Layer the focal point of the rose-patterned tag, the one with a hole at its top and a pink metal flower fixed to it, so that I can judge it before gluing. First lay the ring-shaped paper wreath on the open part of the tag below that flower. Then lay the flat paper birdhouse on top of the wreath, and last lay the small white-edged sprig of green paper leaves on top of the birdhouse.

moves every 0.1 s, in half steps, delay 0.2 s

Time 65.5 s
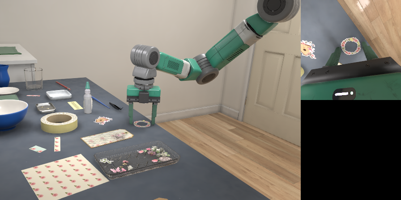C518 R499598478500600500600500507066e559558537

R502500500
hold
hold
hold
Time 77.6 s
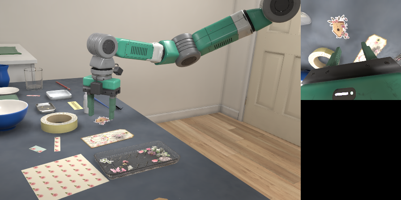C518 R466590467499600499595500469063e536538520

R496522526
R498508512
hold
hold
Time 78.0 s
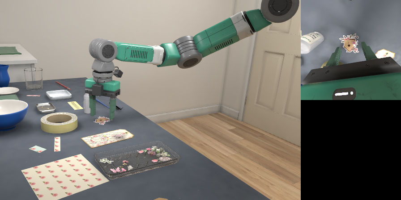C518 R464595481500600500595500468063e539540525

hold
R500504498
R500508498
R500512498
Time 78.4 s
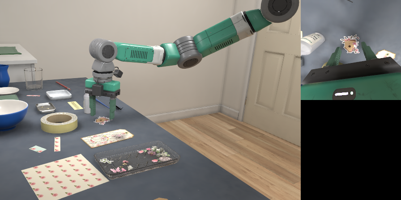C518 R464595481499600500595500468063e539540525

R500512500
R500512500500502500500
R500510500
R500508500
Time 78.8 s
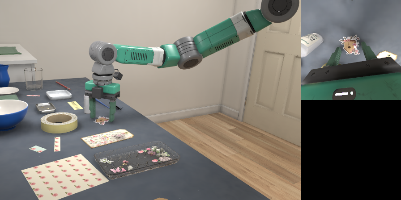C518 R464597481500600500595500468063e539541525

hold
hold
R500502500500500500500
R500502500500500500497
R502502500500500500496
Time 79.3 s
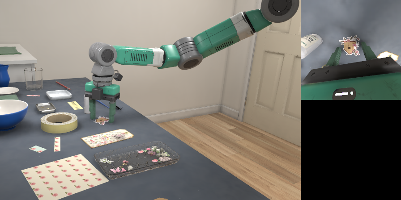C518 R464598481500600500594500467063e539541524

hold
R502502500500500500497
hold
R500502500500500500497
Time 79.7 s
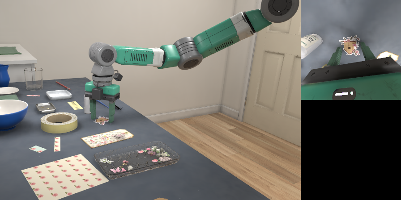C518 R464598481500600500594500467056e539541524

hold
R500502500500500500497
hold
R500502500500500500497
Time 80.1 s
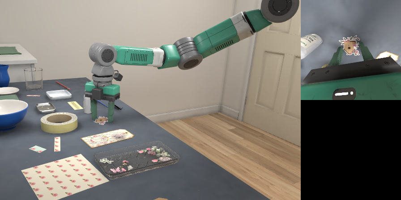C518 R464598481500600500594500467051e539541524

hold
R500502500500500500497
hold
hold
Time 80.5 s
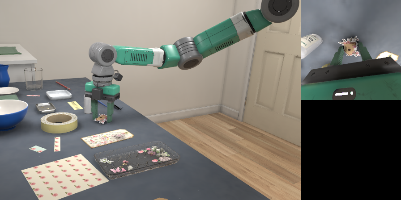C518 R464598481500600500594500467047e539541524

hold
hold
R500498500
R500494500500498500504
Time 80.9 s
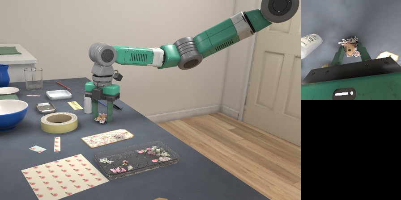C518 R464598481500600500594500467044e539541524

R500488500500488500500
R500484498500476500497
R500480494500468500500
R502480490500462500500e492484506
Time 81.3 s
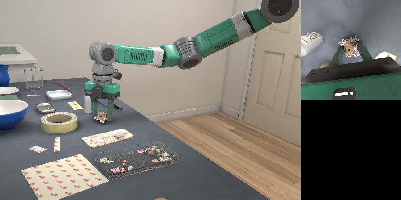C518 R464597481500600500595500470048e539541525

R502480484500456500500e490482504
R502482480500450500500e490482500
R502484474500446500500
R502486470500444500500
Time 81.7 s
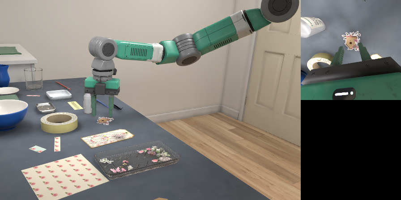C518 R465593478500600500600500501045e538538526

R504490468500440500500
R505490466500436500500
R505492466500434498500
R503494464500432498500e486478486
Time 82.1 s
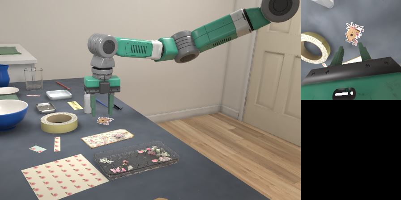C518 R465590472499600500591500541045e536535524

R503496462500430500500e486478486
R505496462498430500500e488482484
R505498460498428500500
R505500462500430500500
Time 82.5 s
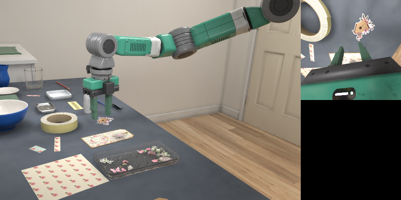C518 R466589465500600500561500580045e533531521

R505500462500430500500
R505500462500430500500
R505502464500434500500
R505506466500436500500e492484478
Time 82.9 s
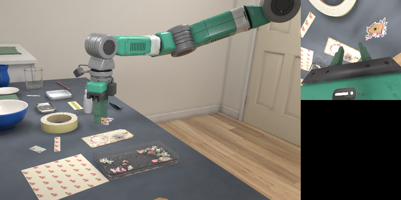C518 R467589457500600500514500599045e531529516

R505506466500438500500
R502506468500440500500
R504508470500444500500
R502510474500448500500
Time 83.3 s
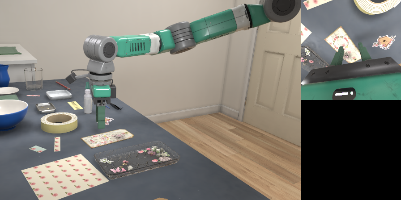C518 R468590451500600500474500596045e530526511

R502510476500454500500
R502510478500458500500
R502512484500464500500
R500514492500472500500
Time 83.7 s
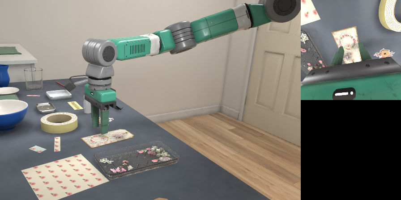C518 R468592444500600500437500578045e529525506

R500510496500484500500
hold
hold
hold
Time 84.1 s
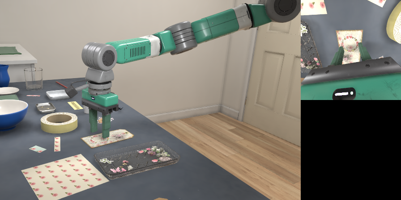C518 R468594443500600500425500566045e529525503

R500494500
R500490500
R500484502498512500500e496490512
R500484508500526500500
R498484516500536500500
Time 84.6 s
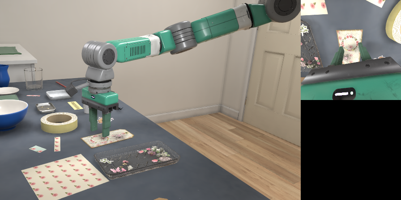C518 R469593443500600500425500566045e529525503

R498486520500544500500
R500490528500550500500
R498492530500556500518
R497494534500560500500
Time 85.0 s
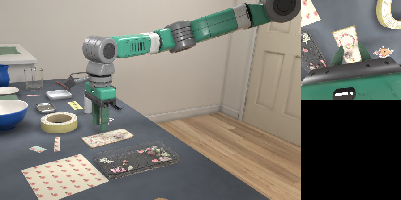C518 R468590445500600500442500582045e529524507

R497494538500564500500e504508530
R497498540500568500500e506508532
R497498542500572500500e506510530
R497500542500574498500
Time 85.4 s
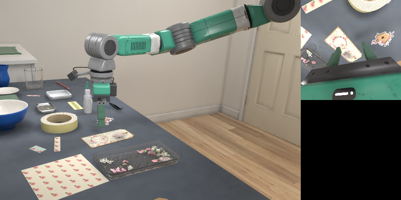C518 R468588453500600500487500599063e530527513

R497500542500574500500
R497502542500574500500
R499504542500574500500
R497506542500574500500e512516524
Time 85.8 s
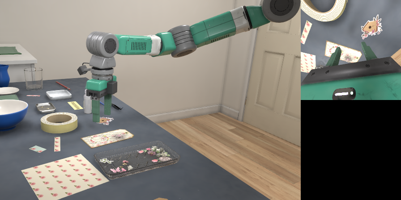C518 R467588461500600500533500594063e532530519

R497506542500572500500e510512522
R497508540500570500500e510514518
R497510538500568500500
R497510534500564500500
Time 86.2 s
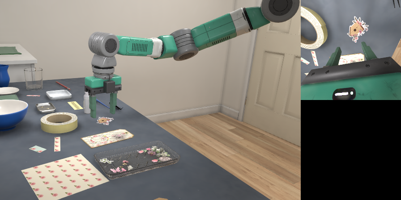C518 R467589470500600500580500560063e534533524

R498512532500560500500
R498514528500552500500
R500516522500546500500
R500516516500540500500e506510504
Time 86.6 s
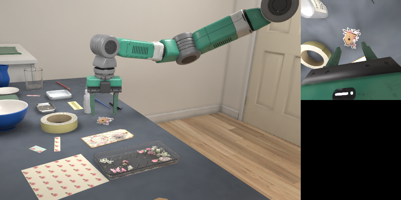C518 R466591477500600499598500519063e537537526

R500516510500532500500
R498510506502520500500
hold
R500500500500500500500
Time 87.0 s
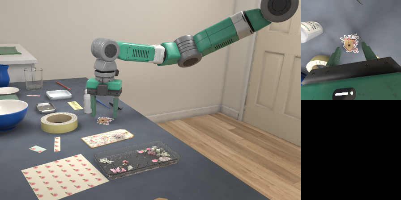C518 R466594480500600499600500495063e539540527

hold
hold
hold
R500502500
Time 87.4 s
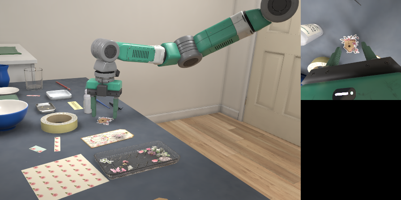C518 R466595481500600500600500492063e539540527

R500508500
R500512500
R500514500
R500514500
R500514500
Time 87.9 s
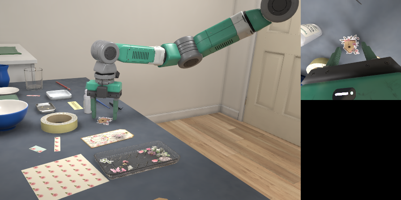C518 R466596481500600500600500492063e539540527

hold
hold
R500504500502500500497
R500504500502500500509
R500504500500500500497
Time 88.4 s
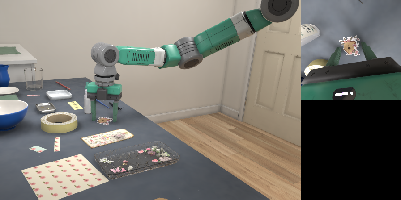C518 R466598481500600500600500492063e540541526

hold
R502504500500502500497
hold
R500504500500500500497
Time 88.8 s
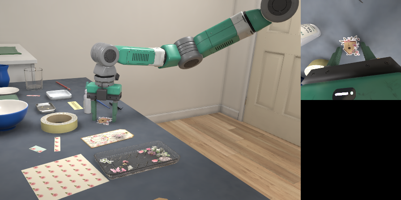C518 R466598481500600500600500492059e540541526

hold
R500504500500500500497
hold
R502504500500500500497
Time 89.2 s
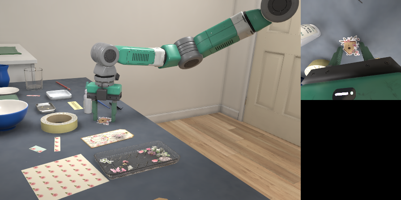C518 R466598481500600500600500492053e540541526

hold
R502504500500500500497
hold
hold
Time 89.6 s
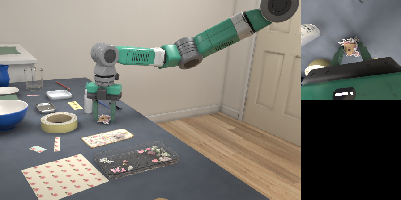C518 R466598481500600500600500491048e540541526

hold
R500498500
R500492500
R500486500
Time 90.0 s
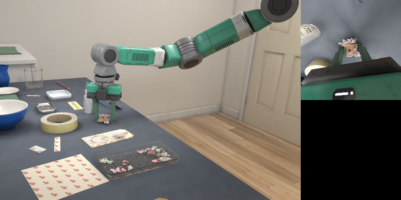C518 R466598480500600500600500491045e540541526

R500482500500498500500
R500484498500490500500
R500484496500482500500
R500486492500476500500
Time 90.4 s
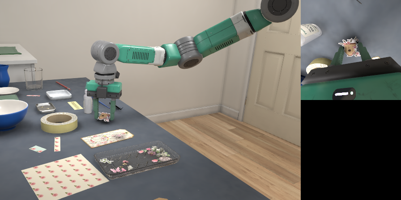C518 R466596480500600500600500491045e540541526

R500488488500472500500e490484502
R502490484500466500500
R500490482500462500500
R502490478500460500500
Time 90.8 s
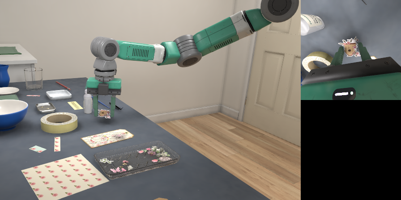C518 R466593479500600500600500508045e538539527

R502492476500458500500
R502494474500454498500
R502494472500450498500
R500494472500450500500
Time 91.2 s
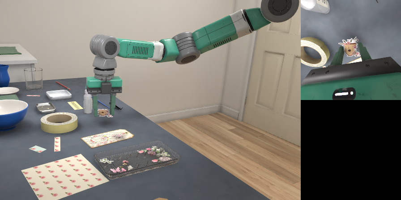C518 R467591475500600500594500535045e537536526

R502496470500448500500e488482490
R502496468500446500500
R500496470500446500500
R502498470500446500500
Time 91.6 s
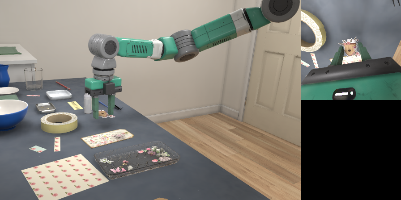C518 R467590469500600500575500566045e534534523

R502498468500444500500
R500498468498444500500
R502500468498444500500e488484482
R502502468500444500500
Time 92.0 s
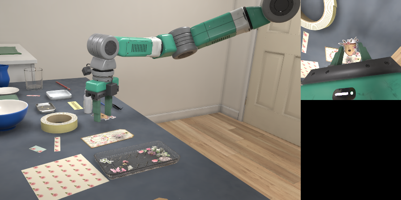C518 R467590463500600501543499590045e532531519

R502500468500444500500
R502500468500446500500
R502502472500448500500
R502504470500448500500
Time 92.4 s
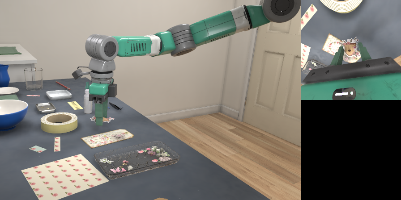C518 R468590457500600500509500600045e531528515

R500504472500450500500
R500504474500452500500
R502504476500456500500e494488480
R502506476500460500500e494488482
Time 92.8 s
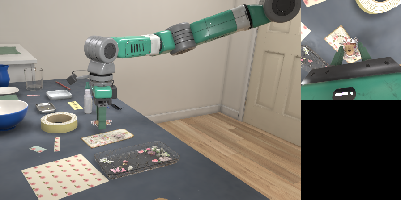C518 R468590450500600500467500595045e530527510

R500508478500462500500
R500508480500464500500
R502508484500468500500
R502510488500472500500
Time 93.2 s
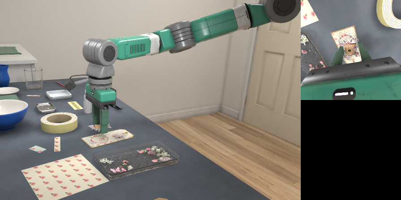C518 R468592445500600500441500581045e529525506

R500512494500478500500
R500508496500486500500
hold
R500500500
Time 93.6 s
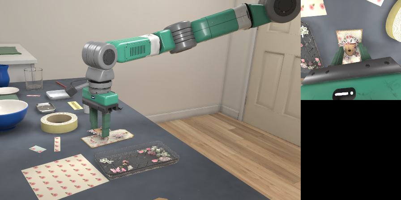C518 R469593443500600500427500568045e529525503

hold
R500502500
R500508502
R500514502500502500500
R500516502
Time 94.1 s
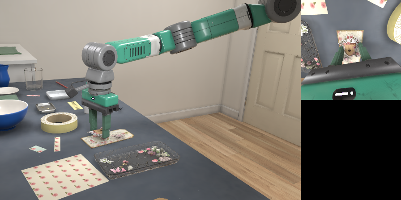C518 R469594442500600500424500565045e529525503

R500512500
hold
R500502500498500500515
hold
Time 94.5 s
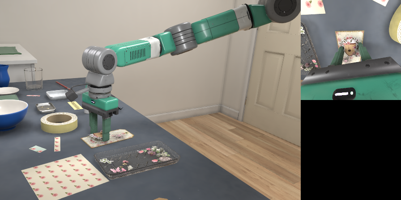C518 R469597442500600500425500566045e529526503

hold
hold
hold
hold
R500496500
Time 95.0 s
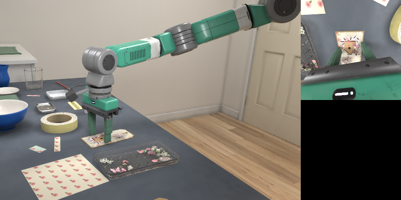C518 R469597442500600499425501566060e530526503

R500488500500502500500
R502474494500516500500
R504464486500532500460
R509460466500546500460e494482484
R513462450500558500460
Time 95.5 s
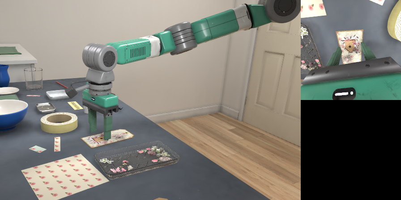C518 R469594442500600499430500571060e529526503

R519468434502566500461
R523480426500570500500
R523488418500574500500
R521498420500574500500
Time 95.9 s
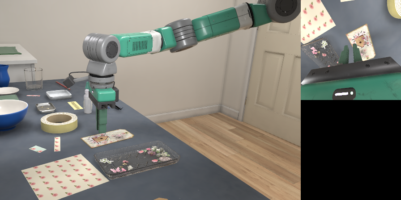C518 R472586431500600500465500594003e529523498

R521510424500570500500e517492428
R519520434500564500500e519492436
R515528454500554500500
R508532470500542502500
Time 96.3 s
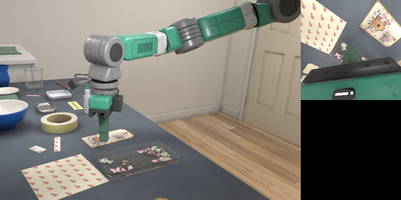C518 R476587415500600500516500599000e531522483

R504524486500524502500
hold
hold
R500500500498500500500
